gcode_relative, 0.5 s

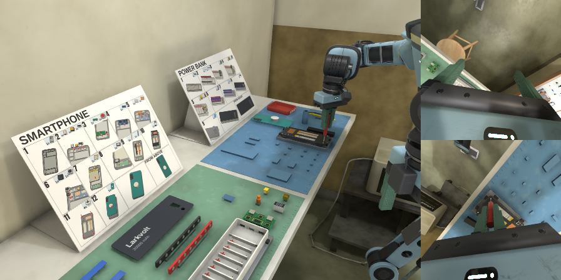R 316 -267 920, 0 1 -100, 83 56 0, 11. L 290 389 1041, 0 0 -100, -25 97 0, 110. Base. Camera 529 855 1418, 16 -87 -46, -98 -17 0

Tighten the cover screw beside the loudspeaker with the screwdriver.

T1 G91 G1 X0.6 Y0.3 Z-0.4 A-0.2 B0.0 C55.1 S3.8
